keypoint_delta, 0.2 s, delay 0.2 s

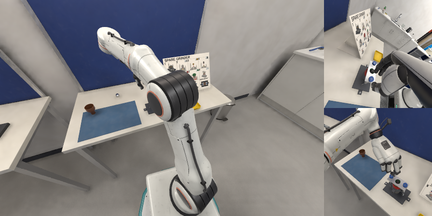R -99 390 571, -1 100 0, 99 1 14, 34, tips 22 40 176, 33 95 178, 9 97 177, -14 57 93, -30 56 84. Camera 592, 0 72 70, 100 0 0

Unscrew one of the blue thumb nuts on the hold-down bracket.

R514529504497500503507499497t500497500i500501501m500500501r500500502l500500501
